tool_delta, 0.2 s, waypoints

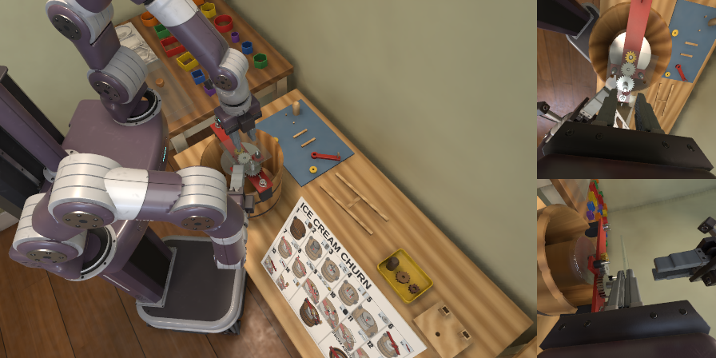R -136 788 499, 4 0 100, 0 -100 0, 3. L -116 720 550, 0 100 0, 84 0 55, 32. Base. Camera 1078, -6 86 51, 100 8 0

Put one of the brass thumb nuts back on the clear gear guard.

R501480500500500500497 L500500500500500500500 B499501500
